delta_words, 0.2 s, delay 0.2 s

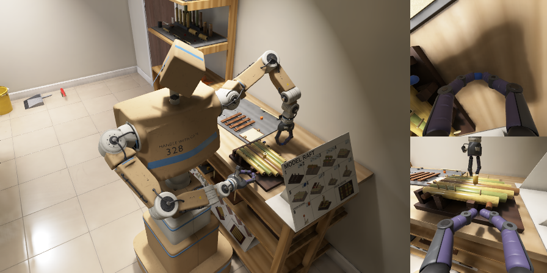R 226 956 972, 67 24 70, 72 0 -69, 3, tips 0 -10 146, 0 10 147. L 441 972 1233, 0 100 -1, 97 0 23, 10, tips 0 14 145, 0 -13 146. Base. Camera 1010, 0 60 80, 100 -1 0

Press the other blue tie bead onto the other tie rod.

R right 0 close 1i500500500 L left 15 up 2 away 69 ccw 12 close 10t500490496i500516493 B500500500
